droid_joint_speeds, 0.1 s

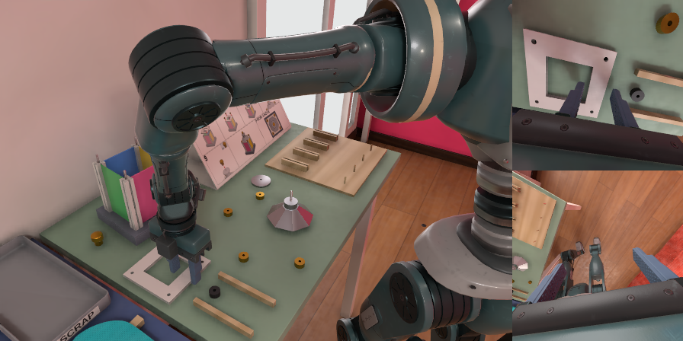R joints 92 52 -62 119 -73 115 -109, 357 -215 383, 0 0 -100, 0 -100 0, 110. L joints 71 118 -128 108 -100 36 -49, 93 553 18, 0 0 -100, -66 -75 0, 44. Torso joints 454. Base. Camera -458 493 614, 82 -12 -55, -15 -99 0

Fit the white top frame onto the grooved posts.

[0.00, 0.00, 0.00, 0.00, 0.00, 0.00, 0.00, 0.00, 0.02, -0.06, -0.07, -0.05, -0.01, -0.06, 0.03, 0.62, 0.000, 0.000, 0.000, 0.00]
